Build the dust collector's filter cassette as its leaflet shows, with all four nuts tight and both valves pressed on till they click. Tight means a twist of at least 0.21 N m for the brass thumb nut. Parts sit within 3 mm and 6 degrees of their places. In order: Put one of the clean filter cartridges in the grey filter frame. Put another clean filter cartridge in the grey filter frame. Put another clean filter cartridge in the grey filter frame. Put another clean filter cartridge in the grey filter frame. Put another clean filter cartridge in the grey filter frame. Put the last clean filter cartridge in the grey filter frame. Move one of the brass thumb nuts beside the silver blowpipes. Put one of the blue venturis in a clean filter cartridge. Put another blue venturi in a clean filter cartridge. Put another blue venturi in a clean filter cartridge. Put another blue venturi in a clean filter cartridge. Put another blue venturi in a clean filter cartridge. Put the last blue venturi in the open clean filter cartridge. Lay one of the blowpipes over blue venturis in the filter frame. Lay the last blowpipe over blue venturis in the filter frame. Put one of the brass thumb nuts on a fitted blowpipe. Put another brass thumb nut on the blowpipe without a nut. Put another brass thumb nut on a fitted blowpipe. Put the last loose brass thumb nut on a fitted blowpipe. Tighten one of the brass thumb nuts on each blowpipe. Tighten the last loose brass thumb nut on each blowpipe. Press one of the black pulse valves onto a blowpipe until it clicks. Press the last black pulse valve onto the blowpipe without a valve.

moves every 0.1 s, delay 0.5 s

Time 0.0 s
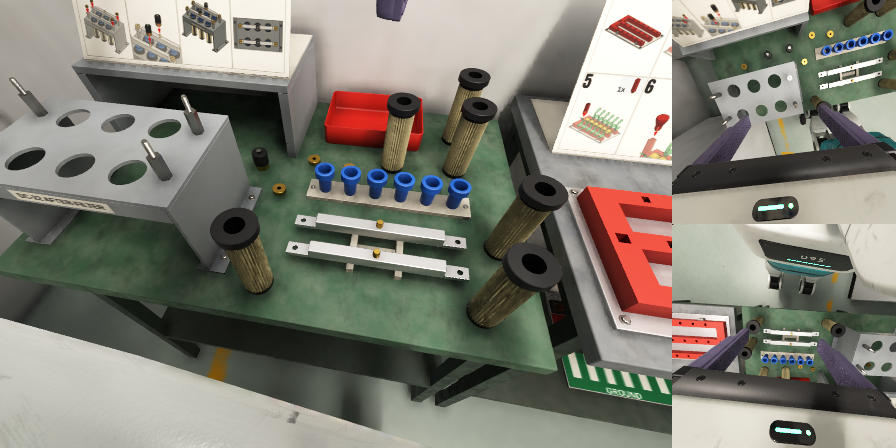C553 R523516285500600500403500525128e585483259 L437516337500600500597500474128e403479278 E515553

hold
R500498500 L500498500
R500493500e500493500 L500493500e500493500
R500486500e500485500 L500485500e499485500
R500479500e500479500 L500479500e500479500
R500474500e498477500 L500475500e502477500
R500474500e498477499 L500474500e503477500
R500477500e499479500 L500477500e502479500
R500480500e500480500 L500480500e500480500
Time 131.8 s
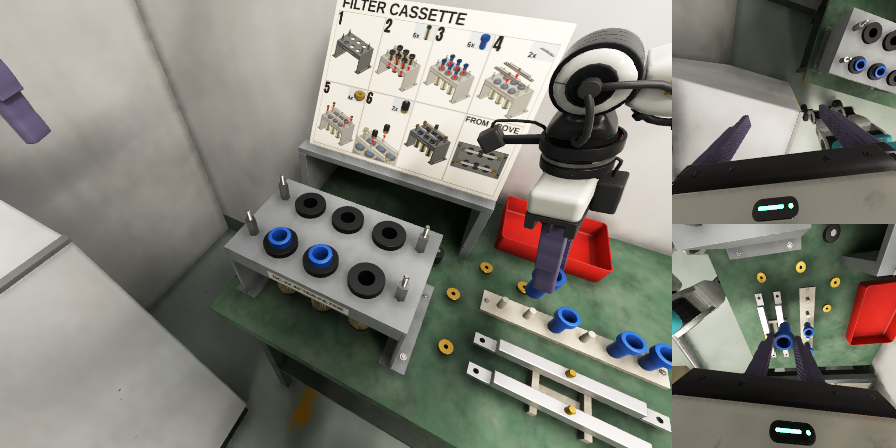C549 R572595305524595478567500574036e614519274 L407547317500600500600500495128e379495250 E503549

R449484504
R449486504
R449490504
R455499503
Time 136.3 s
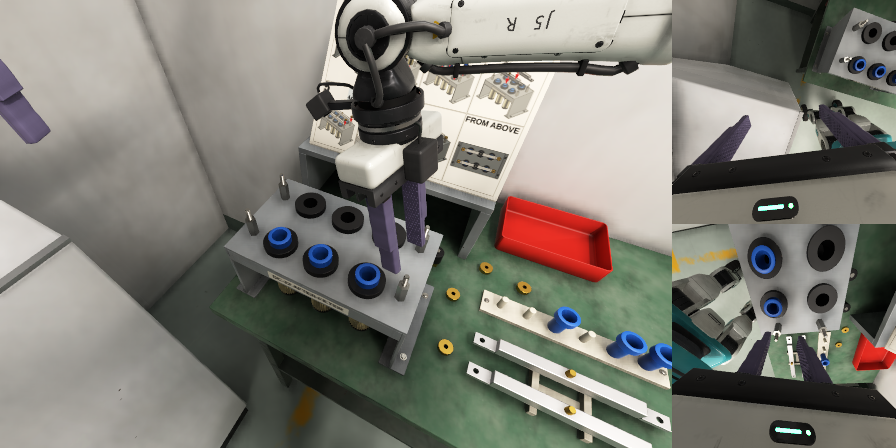C549 R526589310521596480568500574050e577514293 L407547317500600500600500495128e379495249 E503549

R550520499501500501500e535512475
R550521499501500501500e533513473
R550521499501500501500e531513471
R549522499502500501500e528514471
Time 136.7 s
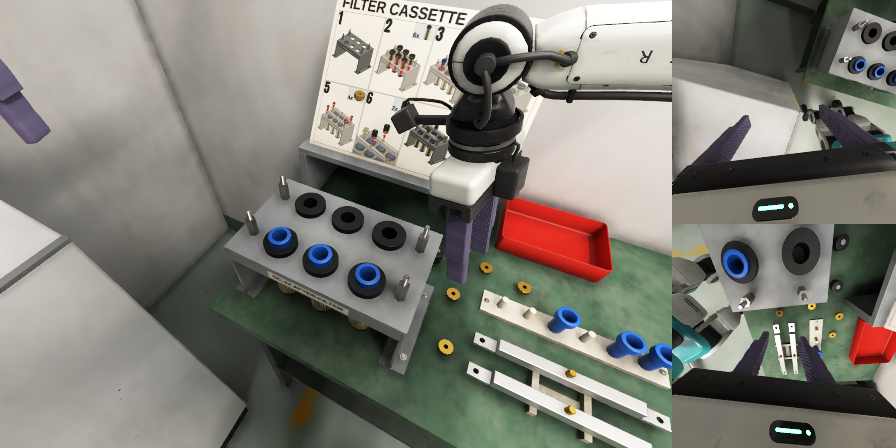C549 R549595309519597482568500574056e599517285 L407547317500600500600500495128e379495249 E503549

R549523499e525515471
R549524499502499501500e521514472
R547525499e518513473
R543527499502500501500e513512478
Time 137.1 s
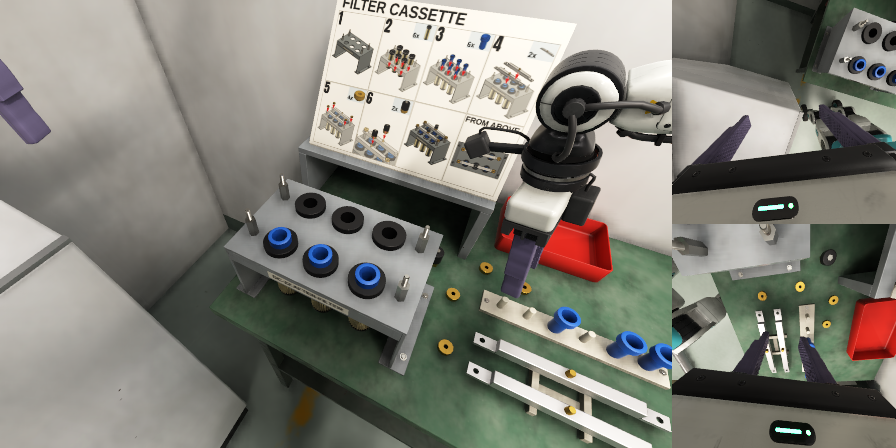C549 R571604309517597484568500574056e615521274 L407547317500600500600500495128e379495249 E503549

R538529499
R524525500501500501500
R509520500
R502511500
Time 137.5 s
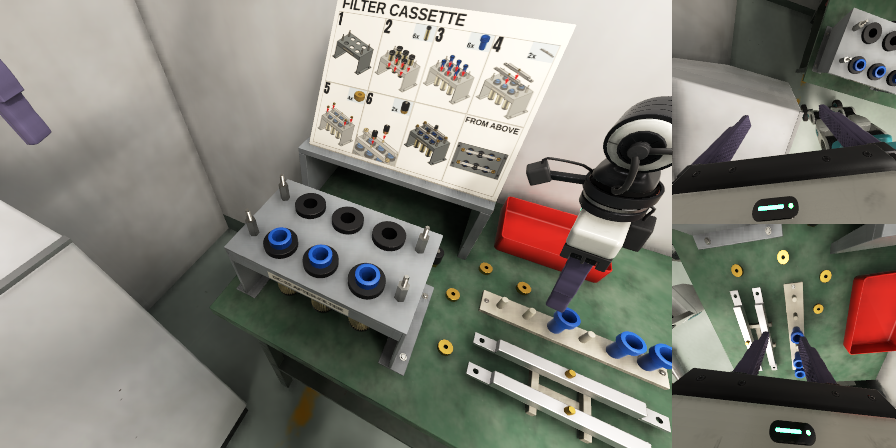C549 R593614308514598487567500574056e626528261 L407547317500600500600500495128e379495249 E503549

R500503500
hold
hold
R500510500
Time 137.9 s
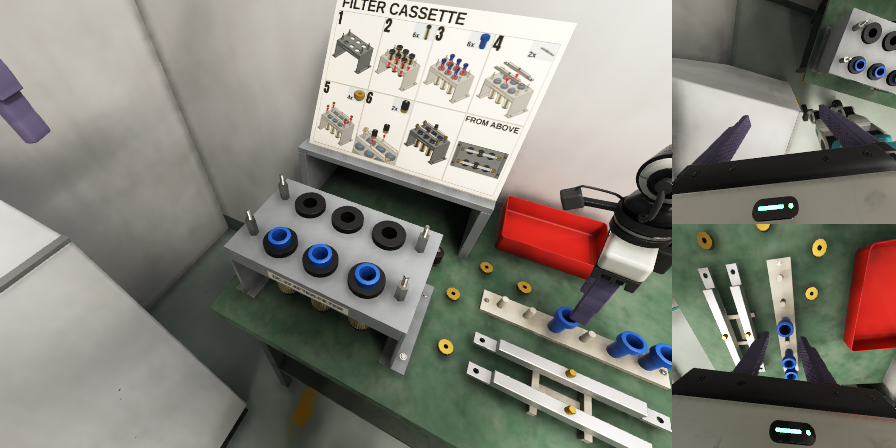C549 R606625308513598488567501574056e630533254 L407547317500600500600500495128e379495249 E503549

R500519500500501499500
R500521500
R499518500500500500460
R500513500500500500460
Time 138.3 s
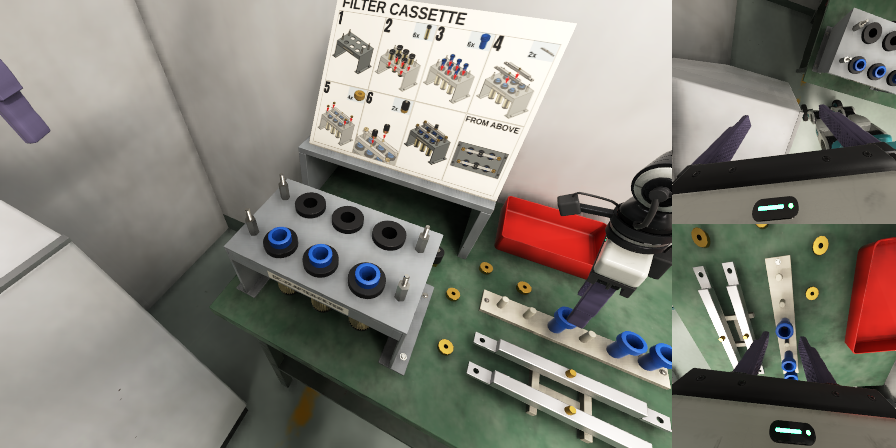C549 R606627308513598488567500574056e630534254 L407547317500600500600500495128e379495249 E503549

R500508501501500500460
R500503501501500500460
R500502500500500500490
R500502500500500500490
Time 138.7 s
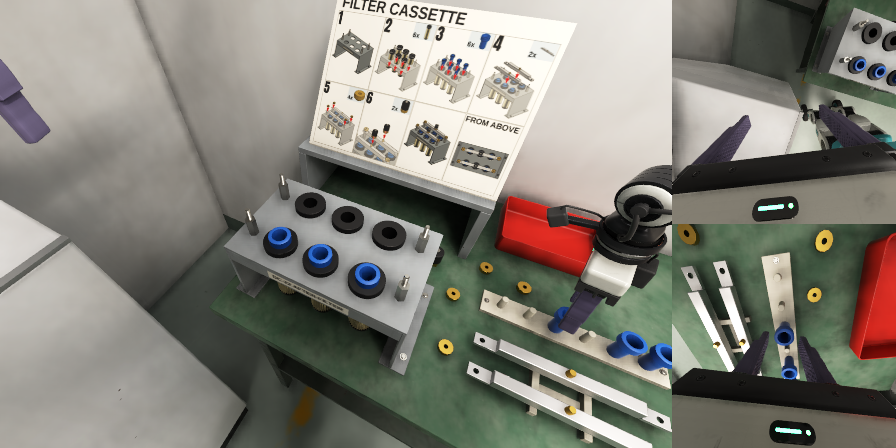C549 R606634308514598488568500574056e630536256 L407547317500600500600500495128e379495249 E503549

R500502500500500501490
hold
hold
hold
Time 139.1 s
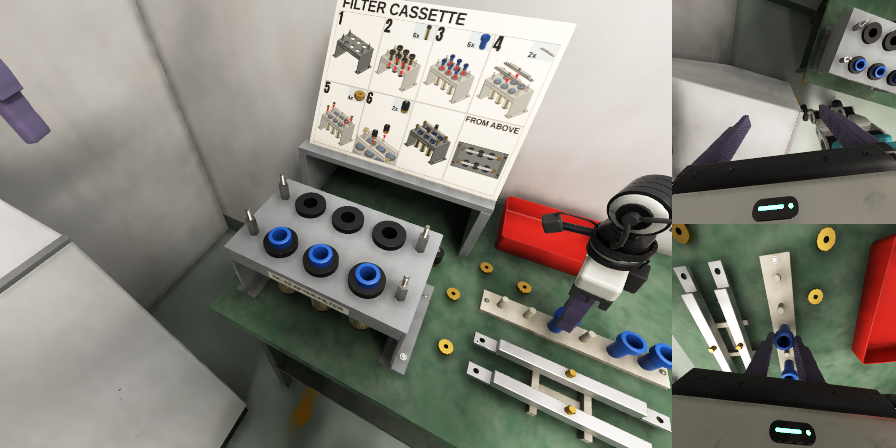C549 R606637308514598488568499573036e629537257 L407547317500600500600500495128e379495250 E503549

hold
R500489499
R500474500
R498463501
R494460501e501486496
R485458504e498484502
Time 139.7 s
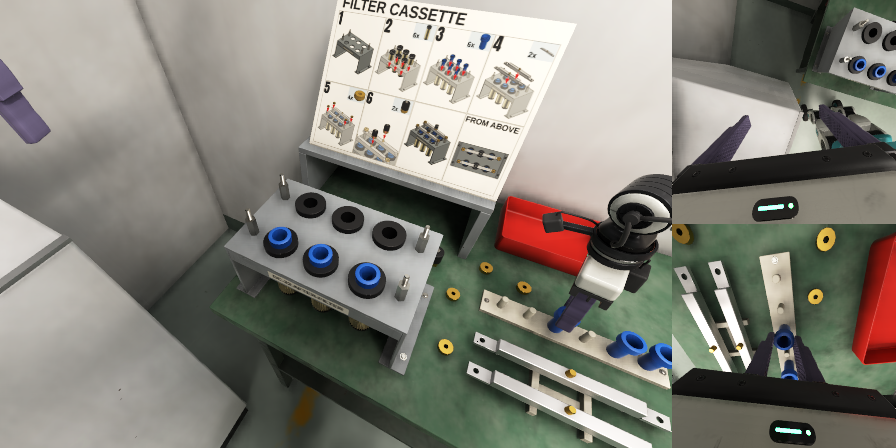C549 R606637308513598488568500573036e629537257 L407547317500600500600500495128e379495250 E503549

R476457507e493484511
R468460509
R462464511
R459468512
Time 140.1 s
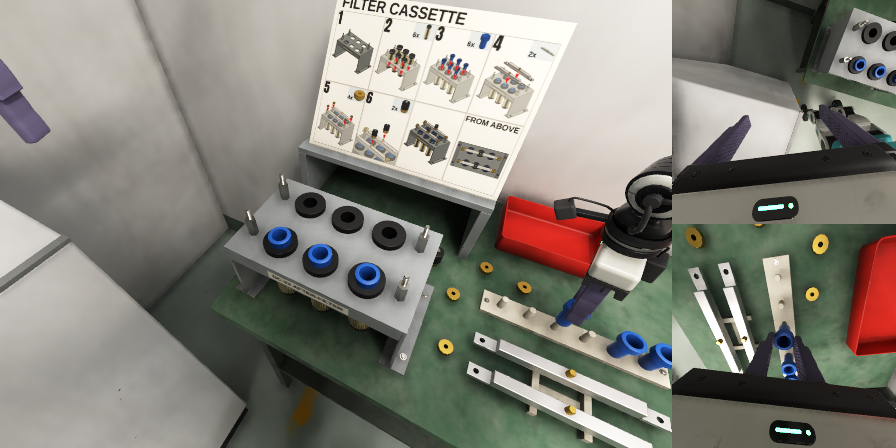C549 R606628308513599489568500573036e631534254 L407547317500600500600500495128e379495249 E503549

R458471513
R456473513500499500500
R455474513e473482527
R455476513e470482526
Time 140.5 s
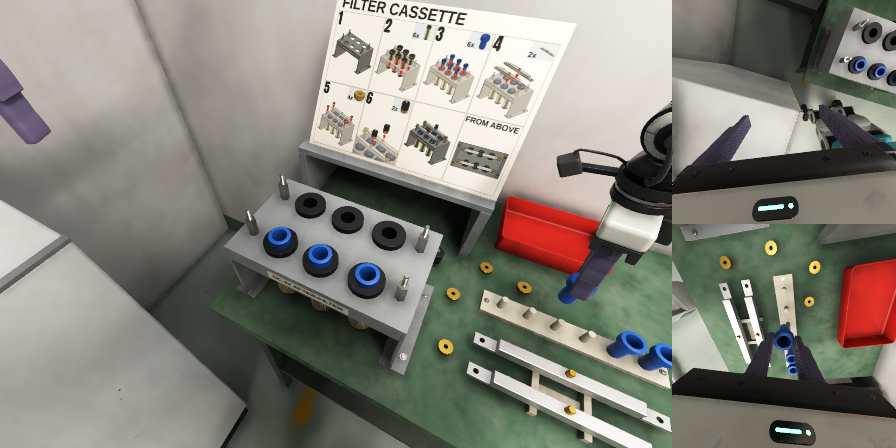C549 R596609311513598488568500573036e628527257 L407547317500600500600500495128e379495249 E503549

R455477514
R454478514
R453479514
R453481514
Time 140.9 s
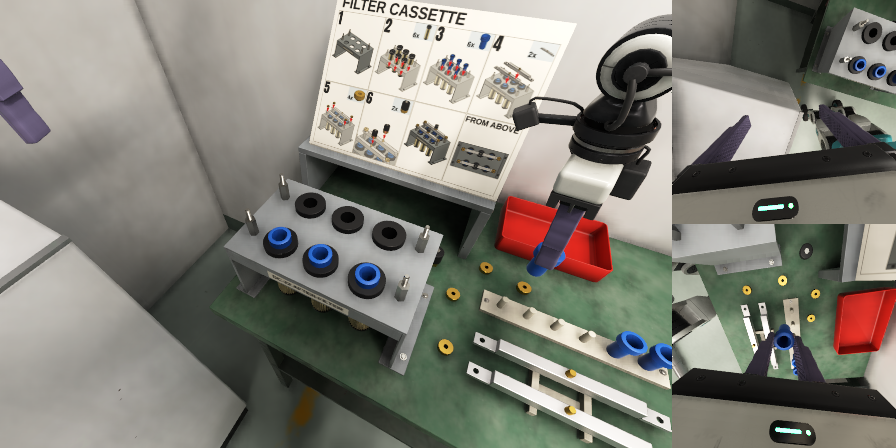C549 R578596316514598488567500574036e619521269 L407547317500600500600500495128e379495249 E503549

R452482514
R451486514
R452491514e455495515
R460503512e462500512
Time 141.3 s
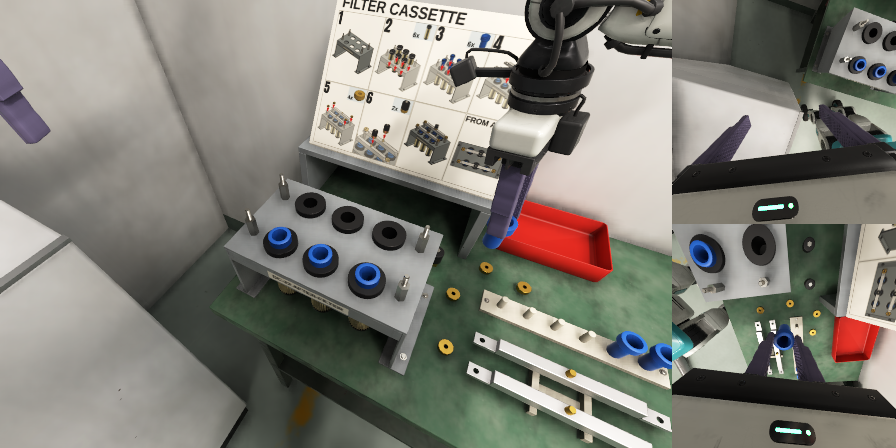C549 R558586322514598488567500574036e605514280 L407547317500600500600500495128e379495249 E503549

R470513509
R484518506
R495517503
R500516500
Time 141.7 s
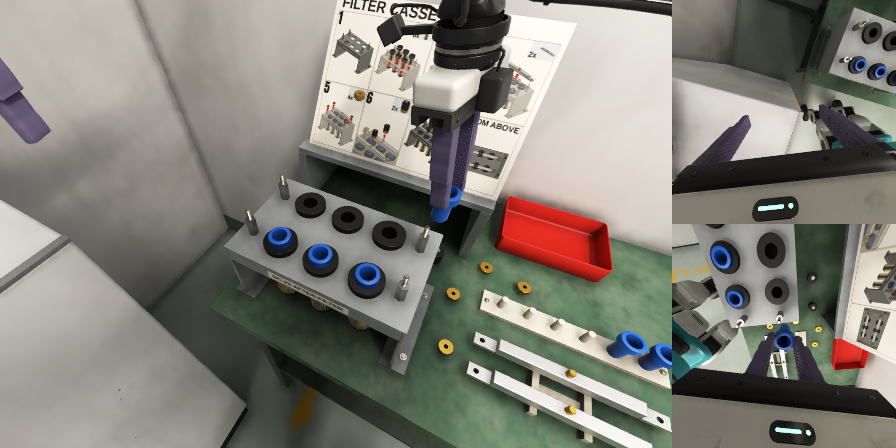C549 R537578328514598488567500574036e586511290 L407547317500600500600500495128e379495249 E503549

R501513500
R500507500
hold
hold
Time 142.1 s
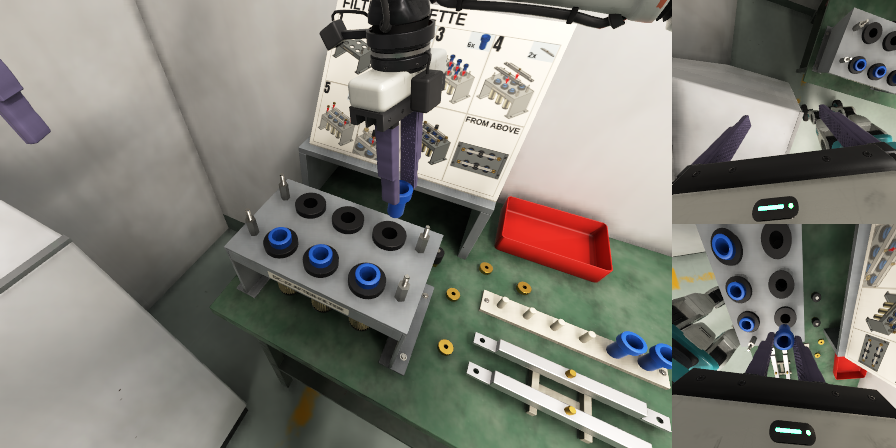C549 R523582332514598488567500574036e573513294 L407547317500600500600500495128e379495249 E503549

R501511500
R501522500
R500525500
R500522501
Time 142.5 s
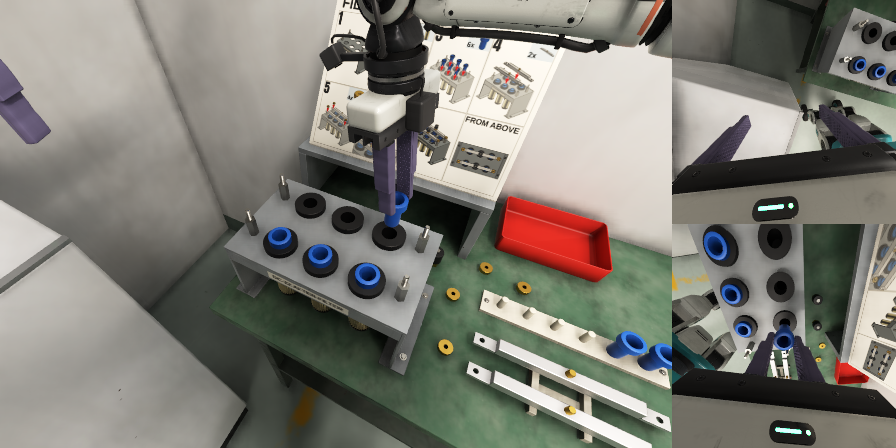C549 R523587332514598488567500574036e574515295 L407547317500600500600500495128e379495249 E503549

R500523500
R500524500500500500515
R500517500500500500513
R500508500
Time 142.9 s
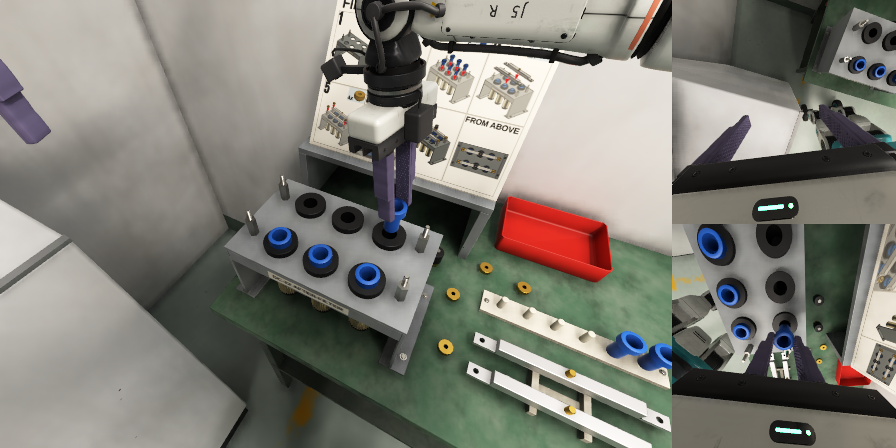C549 R523592332514598488567500574036e574518295 L407547317500600500600500495128e379495249 E503549

hold
hold
hold
hold
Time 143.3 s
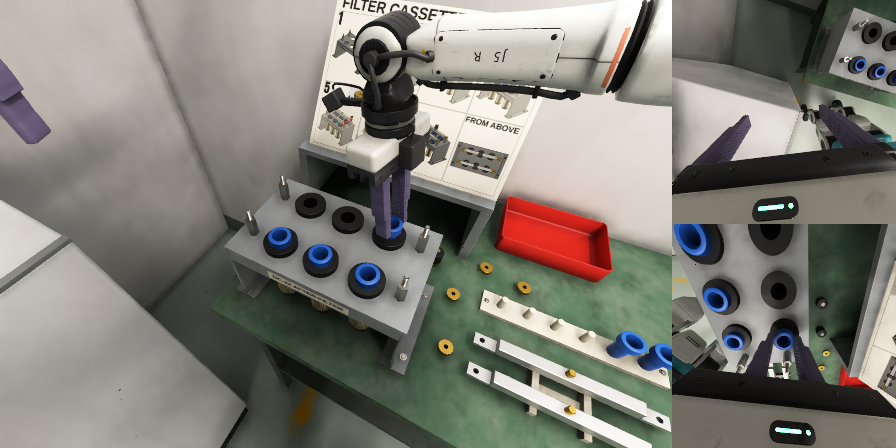C549 R523602332514598488567500574036e574523297 L407547317500600500600500495128e379495249 E503549

hold
hold
R501484500
R504469499
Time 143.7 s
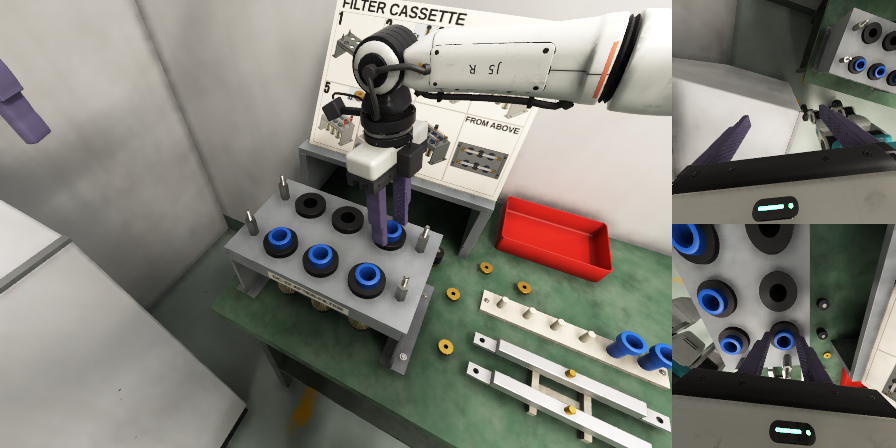C549 R523604332514598488567500574049e574524297 L407547317500600500600500495128e379495249 E503549

R516466494499500500500
R531472488498500499507
R544484485e538486484
R550495483498500498500
R552502482
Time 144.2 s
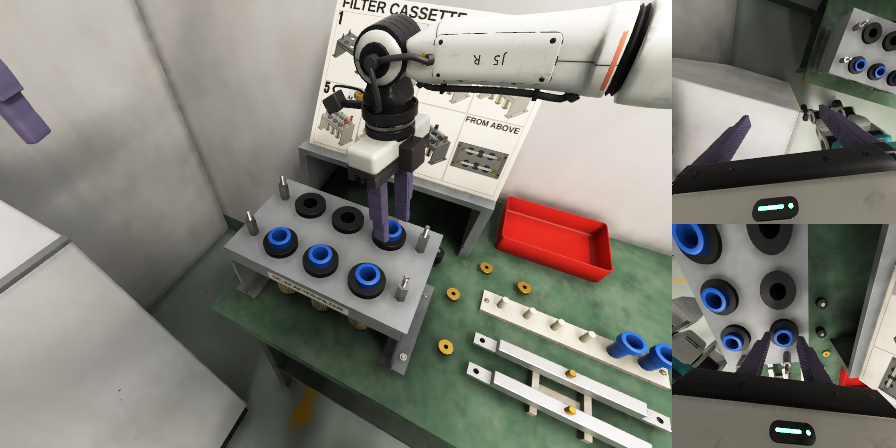C549 R524600332514598488567500574049e574523296 L407547317500600500600500495128e379495249 E503549

R552506482498500498500
R553510481
R552512482498500498500
R551513483498500498500
